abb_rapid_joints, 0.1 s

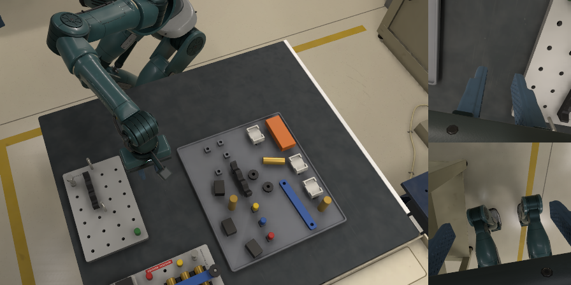R joints 104 15 -70 88 -76 114 -101, 416 -29 229, 0 0 -100, 0 -100 0, 110. L joints 114 12 96 83 65 83 -18, 329 613 112, 0 0 -100, 96 -27 0, 29. Torso joints 164. Base. Camera 516 1039 1034, -35 -37 -86, -77 63 4
T_ROB_R: MoveAbsJ [104.2,15.2,-69.7,88.4,-75.7,113.8,-101.3], vmax, fine, tool0;
T_ROB_R: g_MoveTo 110.0;
T_ROB_L: MoveAbsJ [114.2,12.2,95.7,83.1,65.0,82.7,-18.0], vmax, fine, tool0;
T_ROB_L: g_MoveTo 29.2;
Set_torso [164.5];
Set_base [0.0,0.0,0.0];

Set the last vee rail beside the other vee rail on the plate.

T_ROB_L: MoveAbsJ [115.5,16.7,94.0,83.2,64.1,82.2,-22.7], vmax, fine, tool0;
